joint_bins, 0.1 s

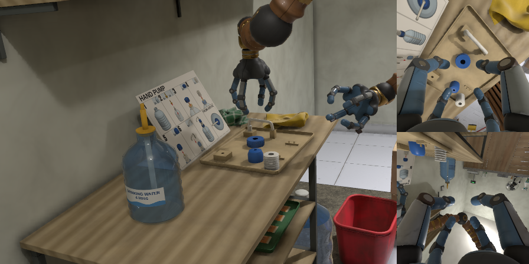R joints -57 -38 24 87 138 -58 172, 323 -61 165, 28 96 3, -76 20 62, 60, tips 0 -40 179, 40 0 179, 0 39 179, -40 0 179. L joints 13 42 -76 75 40 -88 147, 639 -59 160, 0 1 -100, 0 -100 -1, 92, tips 0 56 179, 55 0 179, 0 -56 179, -56 0 179. Torso joints 637. Camera -125 1329 615, 56 -76 -32, -82 -56 -10

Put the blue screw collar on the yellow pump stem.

124 124 128 134 132 133 128 78 128 128 128 128 128 128 128 128 128 128 128 128 128 128 128 128 128 128 128 119 128 128 128 128 128 128 128 128 128 128 128 128 121
